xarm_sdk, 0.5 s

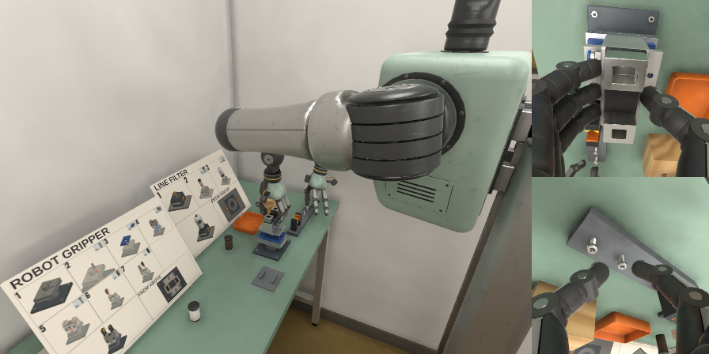R 535 -344 63, 10 24 -96, -87 50 3, 20, tips 0 -19 145, 23 102 129, 0 18 146, -23 100 131. L 520 -71 142, 0 -1 -100, 97 26 0, 33, tips 0 27 144, 23 -24 146, 0 -24 146, -23 -24 147. Base. Camera -39 609 714, 59 -68 -43, -76 -66 0
right.set_servo_cartesian([535.0, -344.2, 63.1, 178.0, 15.3, -120.5])
right.set_gripper_position(132)
right.move_thumb(0.0, -19.4, 144.8)
right.move_index(23.0, 102.4, 129.0)
right.move_middle(0.0, 17.9, 146.4)
right.move_ring(-23.0, 100.0, 131.5)
left.set_servo_cartesian([519.6, -70.8, 141.6, -179.8, 0.7, 105.0])
left.set_gripper_position(220)
left.move_thumb(0.0, 26.6, 144.3)
left.move_index(23.0, -23.8, 146.4)
left.move_middle(0.0, -23.7, 146.5)
left.move_ring(-23.0, -23.7, 146.6)
base.move(0.0, 0.0, 0.0)

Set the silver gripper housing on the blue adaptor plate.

right.set_servo_cartesian([535.0, -343.9, 63.3, 178.0, 15.3, -120.5])
right.set_gripper_position(134)
right.move_thumb(0.0, -18.8, 144.7)
right.move_index(23.0, 102.2, 129.3)
right.move_middle(0.0, 17.4, 146.4)
right.move_ring(-23.0, 103.4, 128.2)
left.set_servo_cartesian([518.3, -71.5, 130.5, -179.4, 0.2, 105.0])
left.set_gripper_position(119)
left.move_thumb(0.0, 9.0, 138.3)
left.move_index(23.0, -13.3, 143.4)
left.move_middle(0.0, -13.2, 143.5)
left.move_ring(-23.0, -13.0, 143.2)
base.move(0.1, 0.0, 0.0)
